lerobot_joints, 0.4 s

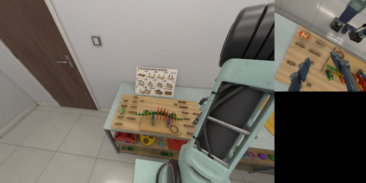R joints 4 20 -34 121 17 43 89, 364 -216 185, 1 0 -100, -68 73 0, 68. Torso joints 353. Base. Camera 2 145 735, 73 9 -68, 12 -99 0
{"j1.pos": 3.6, "j2.pos": 19.9, "j3.pos": -33.8, "j4.pos": 121.1, "j5.pos": 16.6, "j6.pos": 43.3, "j7.pos": 89.1, "grip.pos": 50, "t1.pos": 353.0, "forward.pos": 0.0, "left.pos": 0.0, "turn_left.pos": 0.0}

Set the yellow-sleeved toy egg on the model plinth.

{"j1.pos": 8.0, "j2.pos": 25.7, "j3.pos": -36.2, "j4.pos": 118.4, "j5.pos": 22.5, "j6.pos": 42.3, "j7.pos": 95.7, "grip.pos": 50, "t1.pos": 353.0, "forward.pos": 0.0, "left.pos": -0.1, "turn_left.pos": 0.0}
